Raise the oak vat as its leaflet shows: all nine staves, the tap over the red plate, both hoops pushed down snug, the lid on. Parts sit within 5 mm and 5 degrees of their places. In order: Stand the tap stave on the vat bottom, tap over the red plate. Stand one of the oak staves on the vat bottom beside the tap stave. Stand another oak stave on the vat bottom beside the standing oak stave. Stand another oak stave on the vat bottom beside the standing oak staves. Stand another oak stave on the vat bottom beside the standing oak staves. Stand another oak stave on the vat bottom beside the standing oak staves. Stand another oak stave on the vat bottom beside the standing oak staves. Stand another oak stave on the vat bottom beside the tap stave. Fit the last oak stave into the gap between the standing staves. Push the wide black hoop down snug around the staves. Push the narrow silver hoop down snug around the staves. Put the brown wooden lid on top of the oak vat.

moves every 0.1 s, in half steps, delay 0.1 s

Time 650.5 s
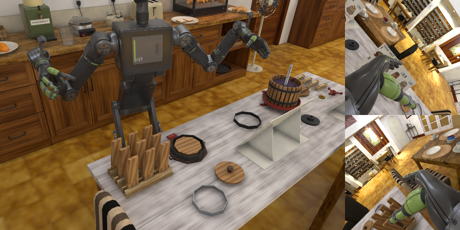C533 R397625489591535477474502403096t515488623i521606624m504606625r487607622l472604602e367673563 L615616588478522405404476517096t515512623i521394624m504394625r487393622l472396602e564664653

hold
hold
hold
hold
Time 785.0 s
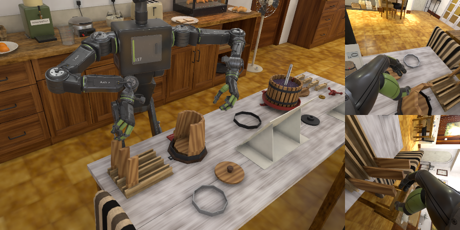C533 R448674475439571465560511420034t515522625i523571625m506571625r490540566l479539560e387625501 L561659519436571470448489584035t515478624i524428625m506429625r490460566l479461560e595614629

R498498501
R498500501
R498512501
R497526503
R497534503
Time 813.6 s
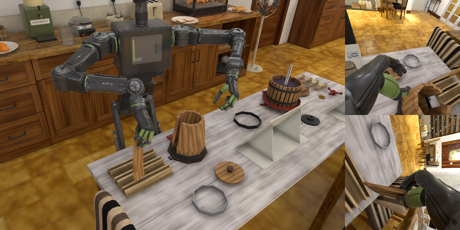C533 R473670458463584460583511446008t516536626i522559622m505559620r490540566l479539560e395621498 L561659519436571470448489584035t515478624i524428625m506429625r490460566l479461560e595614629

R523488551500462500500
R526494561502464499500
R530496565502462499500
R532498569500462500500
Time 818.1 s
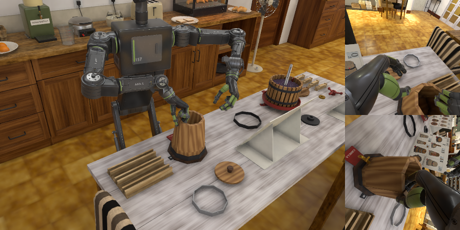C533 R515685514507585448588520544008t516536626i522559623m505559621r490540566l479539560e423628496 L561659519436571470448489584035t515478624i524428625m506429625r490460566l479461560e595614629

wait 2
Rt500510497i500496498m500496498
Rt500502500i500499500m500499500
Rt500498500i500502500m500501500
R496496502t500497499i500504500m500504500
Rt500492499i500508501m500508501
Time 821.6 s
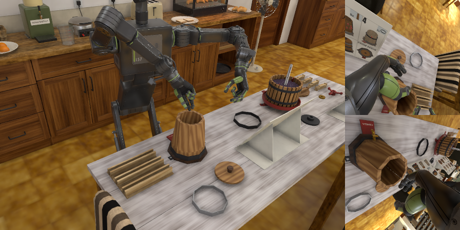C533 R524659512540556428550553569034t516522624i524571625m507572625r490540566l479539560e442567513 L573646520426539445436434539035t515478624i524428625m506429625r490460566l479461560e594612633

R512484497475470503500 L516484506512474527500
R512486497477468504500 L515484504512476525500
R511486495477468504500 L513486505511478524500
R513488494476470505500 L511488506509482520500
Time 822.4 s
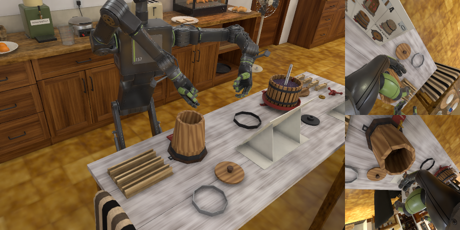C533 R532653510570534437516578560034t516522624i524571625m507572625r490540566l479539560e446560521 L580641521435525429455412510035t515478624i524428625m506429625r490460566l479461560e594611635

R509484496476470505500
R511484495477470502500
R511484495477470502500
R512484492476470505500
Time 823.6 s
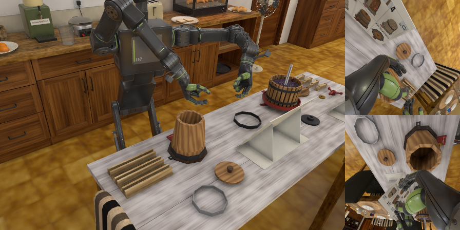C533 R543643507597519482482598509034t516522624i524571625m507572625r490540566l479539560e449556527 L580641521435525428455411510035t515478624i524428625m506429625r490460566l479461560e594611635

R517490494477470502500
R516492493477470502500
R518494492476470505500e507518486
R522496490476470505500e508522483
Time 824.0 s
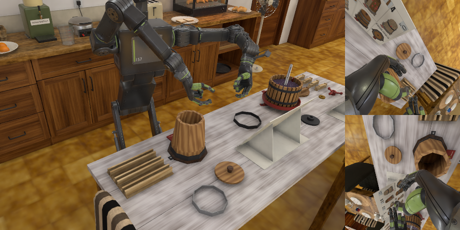C533 R547642507598520502480597488034t516522624i524571625m507572625r490540566l479539560e450558525 L580641521435525428455411510035t515478624i524428625m506429625r490460566l479461560e594611635

R522496490475470503500e509524481
R521496493477470502500e506526480
R517496494479472503500e503526479
R515498495481476502500e504526480
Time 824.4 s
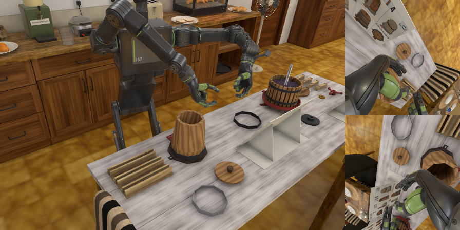C533 R552641505595525519483593466034t516522624i524571625m507572625r490540566l479539560e451563521 L580641521435525428455411510035t515478624i524428625m506429625r490460566l479461560e594611635

R511496495486482502500e504520485
R506498499490488502500e503516488
R502498499494494501500
hold
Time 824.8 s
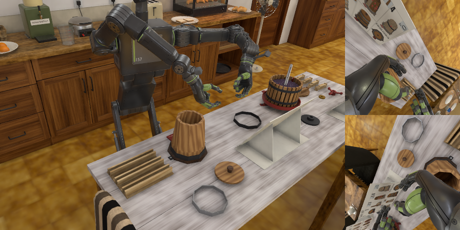C533 R555642505591529530487588454034t516522624i524571625m507572625r490540566l479539560e451567518 L580641521435525428455411510035t515478624i524428625m506429625r490460566l479461560e594611635

R496496502
hold
hold
hold
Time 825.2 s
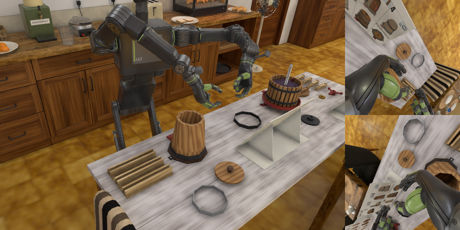C533 R556641505591530530487587453034t516522624i524571625m507572625r490540566l479539560e451567518 L580641521435525428455411510035t515478624i524428625m506429625r490460566l479461560e594611635

Lt501499500i500499500
Lt518491500i501489501m500494502r500500502
Lt542472491i502463496m500477504r500501517l501502506
Lt549453475i502446484m499447496r497472548l496491531
Lt531441460i501451478m498434480r493420544l486454543
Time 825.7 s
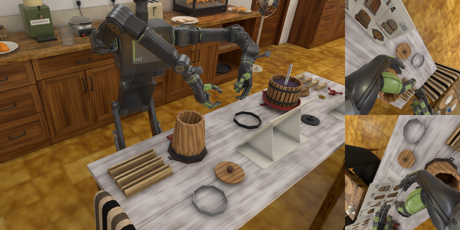C533 R556641504591530530487587453034t516522624i524571625m507572625r490540566l479539560e451567518 L580641521435525428455411510039t548461621i525402624m507412629r490462579l480462565e594611635

Lt499444458i501469479m498448475r493402511l479422519
Lt487465473i501485487m499474481l484432495
Lt491487490i501492492m499490490l495463481
Lt493496500m500496496r500491492l501489490
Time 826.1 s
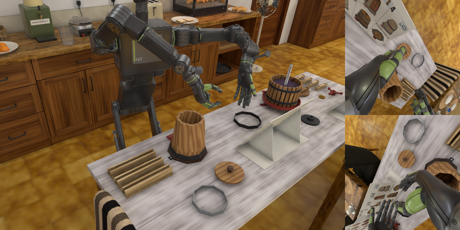C533 R556641504591530530487587453034t516522624i524571625m507572625r490540566l479539560e451567518 L580641521435525428455411510029t561398575i527360600m505349605r482363605l459384593e594611635

Ri500501500 Lt495498500m500498498r500494494l501495495
Rt517504501i501514501m500506502r500500502 Lt496498500i500499499
Rt541527492i502537495m500524504r499502521l500499507 Lt499499500l500499499
Rt549547476i503555483m499558494r496532550l495510532 Lt499500500l500499499
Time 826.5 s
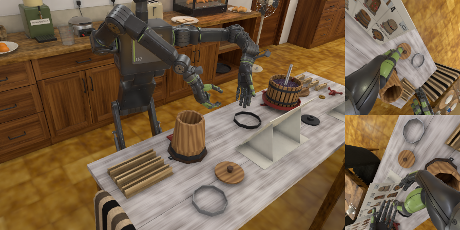C533 R556641505591530530487587453039t527525625i524581626m507576627r490540568l479539560e451567518 L580641521435525428455411510030t556396575i527357597m504347602r482356598l460377585e594611635

Rt532560460i502550475m498569478r493584541l486546543 Lt501500500l500499498
Rt500556458i501532479m498544480r493599505l480576519 Lt499500500l500499498
Rt485537472i500513489m499522483r497563484l484567494 Lt501500500l500499498
Rt489516488i500506494m499508492l493536483 Ll500499499
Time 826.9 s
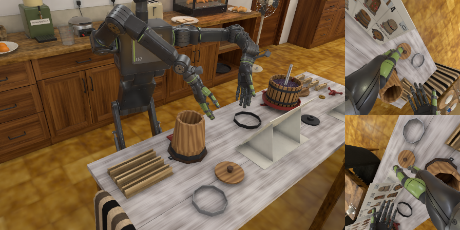C533 R556641504591530530487587453034t566594581i527640601m505646610r482631610l461600601e451567518 L580641521435525428455411510031t557397575i527356597m504347602r482356598l460378587e594611635

Rt494505497m499505494r500508492l501512489
Rt497502499m500502497r500506495l502505495 Ll500498498 B500501500
Rt498501500r500504496l502503497 Lt498499500l500498498 B497505501
Ri500500499r500501499 B493513503
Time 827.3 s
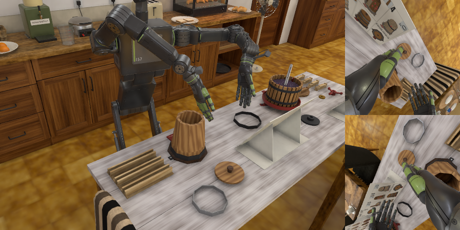C533 R556641505591530530487587453029t556604574i527643597m504653602r483644598l460622586e451567518 L580641521435525428455411510031t558397575i527356597m504347602r482356598l460377585e594611635

B488522506
B484530508
Ll500501500 B480537509
R502498505 Lt501500500 B476543511
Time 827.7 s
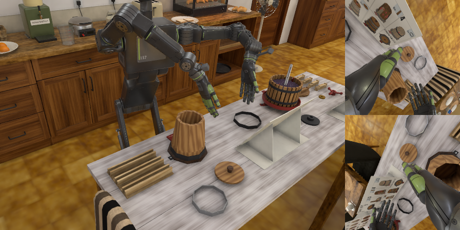C533 R564641515590529532488587453030t556604574i527643597m505653602r483645598l460623585e459566526 L588641533436525427455411509030t556396575i527356597m504347602r482356598l460376584e599611645

Ll500501501 B473548512
Lt499500500 B471552513
B470554514
B470555514
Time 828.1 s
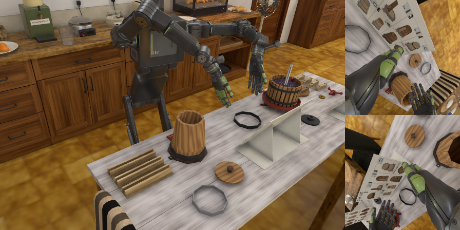C533 R582642539589530535490587452030t556604574i527643596m505653602r483645598l460623585e475567544 L606641557439525425455411507030t556396575i527356597m504347602r482356598l460377585e611611668

B471554514
B472552513
B473548512
B476543511
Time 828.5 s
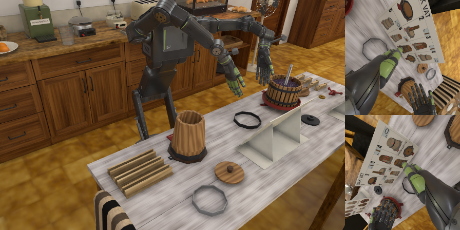C533 R601642565587530539492587452030t556604574i527643596m505653602r483645598l460623585e493567565 L623641584442525422455411505030t555396574i527356597m504347602r482356598l460377585e624611695

B479537510
B484530508
B488522505
B493514503
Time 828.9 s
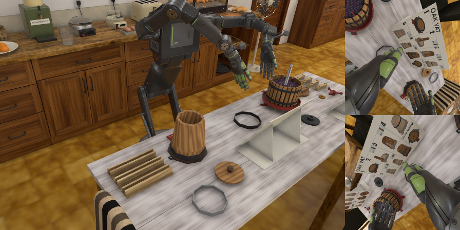C533 R612641583586530541493587452030t556604574i527643596m505653602r483645598l460623585e505567581 L634641602444525421454411504030t555396574i527356597m504347602r482356598l460377585e633611714

hold
hold
hold
hold
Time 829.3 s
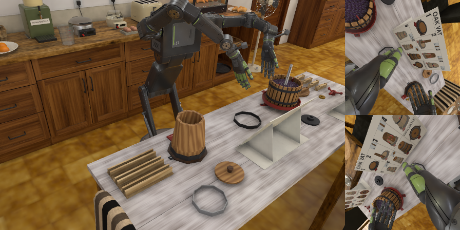C533 R613642584586529541493587452030t556604574i527643596m505653602r483645598l460623585e508567584 L635641604444525421454411504030t555396574i527356597m504347602r482356598l460377585e635611718

hold
hold
hold
hold
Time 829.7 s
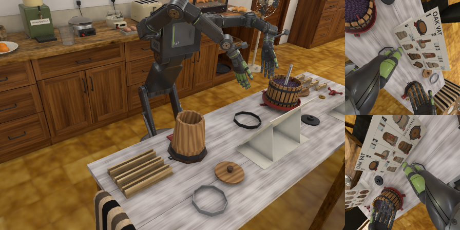C533 R614642585586530541493587452030t556604574i527643596m505653602r483645598l460623585e508567585 L635641605444525421454411504030t555396574i527356597m504346602r482356598l460377585e635611719

hold
hold
R496514502 L496510500
R496532502e511524491 L496528502
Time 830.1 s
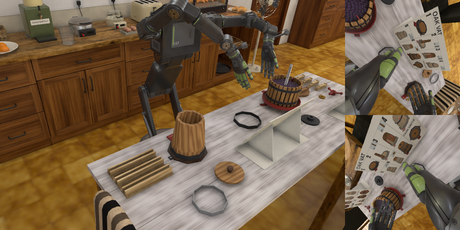C533 R613642584586529541493587452030t556604574i527643596m505653602r483645598l460623585e508567584 L635641604444525421454411504030t555396574i527356597m504347602r482356598l460377585e635611719

R499556503e517540484 L498556501
R500572500e523550483 L497576499
R497586497e526556484 L497588497
R491592495e526560486 L498590496
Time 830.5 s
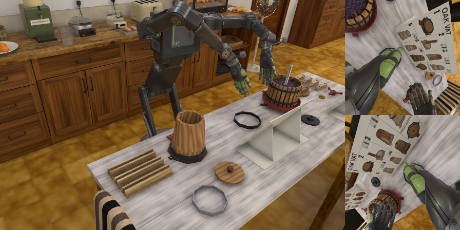C533 R614655584586529542493587452030t556604574i527643596m505653602r483645598l460623585e511574582 L635655604444525421454411504030t555396574i527356597m504347602r482356598l460377585e635613718

R492598497e529564491 L495592498
R493600499e531566497 L493592499
R496594500 L492592497
R496584502 L496586495
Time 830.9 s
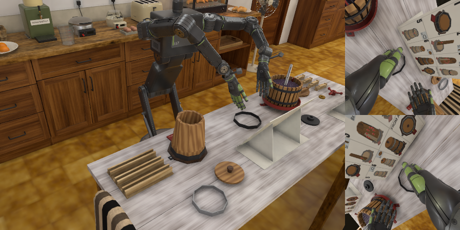C533 R613677584586529542493587452030t556604574i527643596m505653602r483645598l460623585e517587579 L635675603444525421454411504030t555396574i527356597m504346602r482356598l460377585e636617715

R496560502 L494564496
R496536500 L496536500
R496522500 L496524502
R496522500e502528495 L496522500
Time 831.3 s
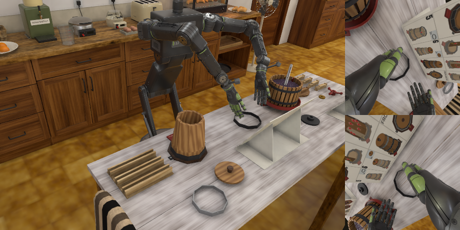C533 R613689584586529542493587452030t556604574i527643596m505653602r483645598l460623585e521597580 L634688602444525421454411504030t555396574i527356597m504346602r482356598l460377585e636621710

R496524502e501532493 L496524500
R498524501e498534490 L497522499
R501518502 L498516501
L496508502
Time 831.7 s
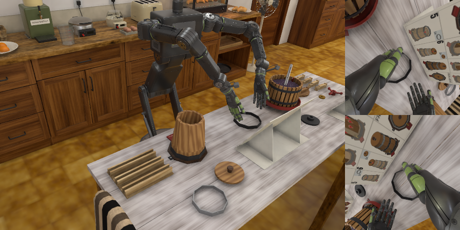C533 R613694583586529541493588452030t556604574i527643596m505653602r483645598l460623585e521603579 L634694602444525421454411504030t555396574i527356597m504346602r482356598l460377585e636624708

hold
hold
hold
R496498500
hold
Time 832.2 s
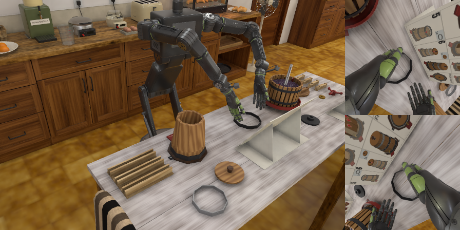C533 R613695584586530541493587452030t556604574i527643596m505653602r483645598l460623585e522604579 L634694602444525421454411504030t555396574i527356597m504346602r482356598l460377585e636624708

L497496499
L497494499
hold
L496496500
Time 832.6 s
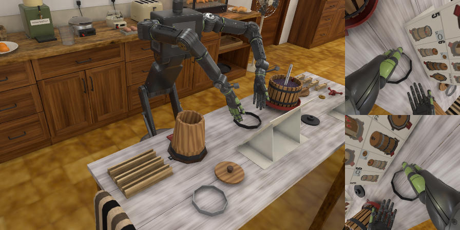C533 R613695584586530541493587452030t556604574i527643596m505653602r483645598l460623585e522604579 L634694602444525421454411504030t555396574i527356597m504346602r482356598l460377585e636624708

hold
R496498502 L496498502
R497510508499496498500 L495510504500504500500
R496526515497492497500 L493524508500510500500
R499538516496492495500 L489536505499512498500
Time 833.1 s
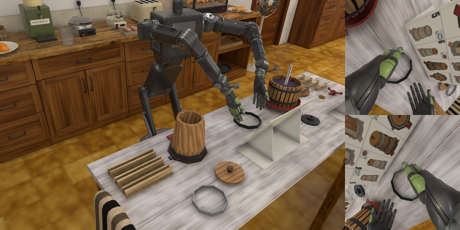C533 R613696584586529542494587451030t556604574i527643596m505653602r483645598l460623585e521605579 L634695602444525421455411504030t555396574i527356597m504346602r482356598l460377585e636625708

R501542513497494497500 L487540501499508498500
R508536512 L484534494
R513524514 L482522489
R516512517 L477510484
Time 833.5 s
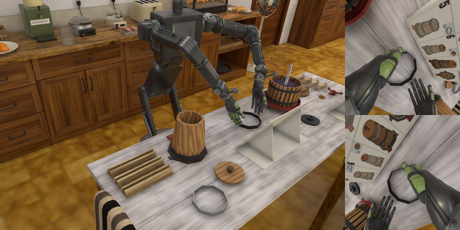C533 R614704587584529546498586449030t556604574i527643596m505653602r483645598l460623585e522614579 L632703603439525425454411508030t555396574i527356597m504346602r482356598l460377585e636629705

R517502519 L475502485
R518496520 L475498483
R519496522501500497500 L474498481500502500500
R515496519m499497504 L477498484m499504505
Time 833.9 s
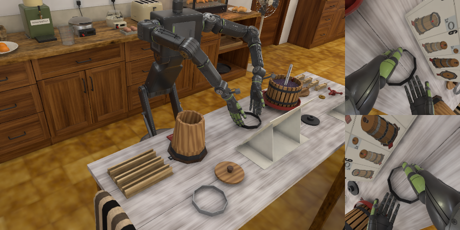C533 R617706590584530545497586449031t556604574i527643596m505656598r482648593l460623585e526615584 L629705600440526425453412507031t555396574i527356597m505344598r483353594l460377585e636630702

Rm498496505r500496505 L481498487m499504505r499503504
Rm498495507r500493510 Lr499506508
Rm498493510r500491512 Lr499508510
Rm498491512 Lm498506508r498508510
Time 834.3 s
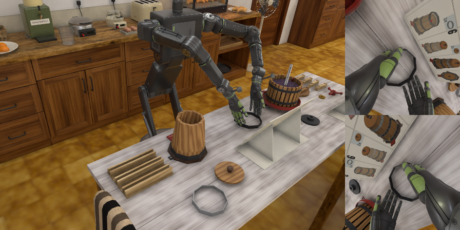C533 R620705592585530544497586449034t556604574i527643596m505661591r482653586l460623585e528614586 L629705599441529425451413505033t555396574i527356597m505341595r483350590l460377585e637629700

Rm498489514r500490514 Lm498507509r498507509
R499508498506496499500m498488515r501487516 Lm497508510
R500510491511496504500m498487516r501486517 Lm497510512r498508510
R507502490513498505500m498488514e489530490 Lm497511512r498509511
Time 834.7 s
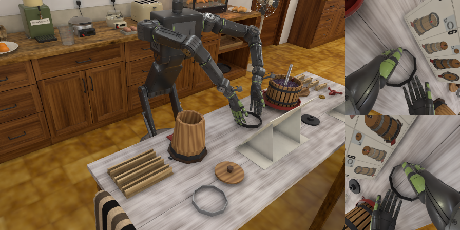C533 R620705592584531545495586449033t556604574i527643596m505659594r481651589l460623585e528615586 L629705599441530425450413505033t555396574i527356597m505341595r483350591l460377585e637629700

R512492501517500503500m498488513r502487513 Lm498511512r498510512
R510492507m498487513r503487513 Lm498511512r498511512
R508494512509498496500 Lr499511512
Rr503487512 Lm498510511
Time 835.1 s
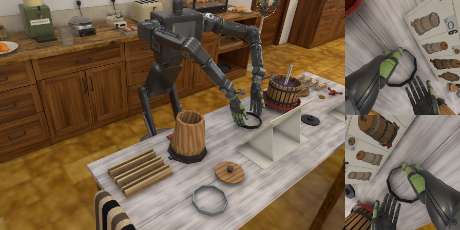C533 R620706588582534546489588454030t556604574i527643596m505654601r481646596l460623585e527616585 L629706599441530425450413505031t555396574i527356597m504344598r482352594l460377585e637629700

Rm497489511r503487513 Lm498511512r499512512
R508492518r504488512
R508480518 L474480487m498512513r499512512
R510466517m496490510 L474464487m499512512r500512512
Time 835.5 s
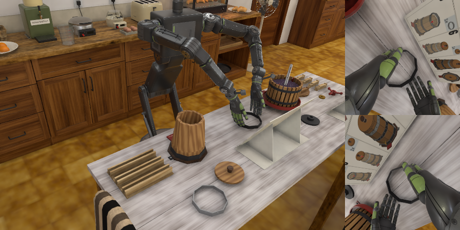C533 R620706588581535547488588454029t556604574i527643596m506652603r481644598l460623585e527616585 L629706599441530425450413504031t555396574i527356597m504345600r482354596l460377585e637629701

R508456518e486490484 L473452484m500512513
R505452515 L469450481m500512513
R494442507m495490509 L458438475m501512512r501512511
R484430499r504488512e465462466 L445426472m501513512r501512511
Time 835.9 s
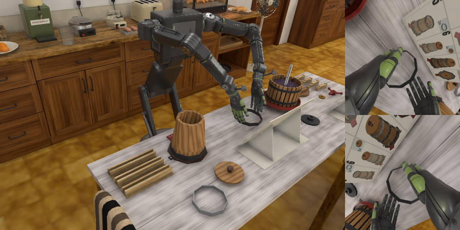C533 R619699587581536546488588454029t556604574i527643596m506653603r482645597l460623585e526610584 L629699599441530425450413504030t555396574i527356597m503346601r481355597l460377585e637625702

R475418494m495491509e451460454 L436416466m501513512
R470414492r504488512e441460452 L430416457492504510500m500511510r501511510
R464414488508500490500m495491509e434464451 L430418453m500511510
R459420483e428468454 L429422451492506510500
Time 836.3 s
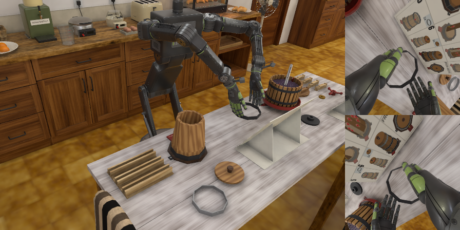C533 R612685582581536546487588454030t556604574i527643596m505653602r482646597l460623585e518596577 L622684594441531425450413503030t555396574i527356597m504347603r482357599l460377585e638620702

R457428478508502490500m494490510e429470460 L428428447492510510500
R451438474508506490500e431472465 L424436445492512510500r501510510
R447450471507508490500m494490509e431476470 L418444441491514509500
R446456468507510490500e432482472 L411454440491516509500
